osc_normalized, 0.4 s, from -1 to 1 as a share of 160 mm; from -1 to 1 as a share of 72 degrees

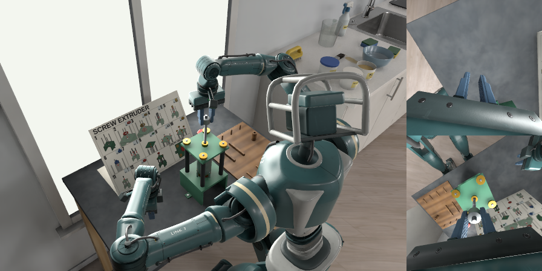R 379 69 358, 1 0 -100, 27 96 0, 27. L 352 340 84, 1 0 -100, 84 -54 1, 22. Base. Camera -268 654 1090, 55 -49 -68, -65 -76 2

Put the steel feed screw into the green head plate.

[-0.001, 0.000, -0.031, 0.000, 0.000, 0.000, 1.00, 0.000, 0.000, 0.000, 0.000, 0.000, 0.000, 0.60, 0.000, 0.000, 0.000]
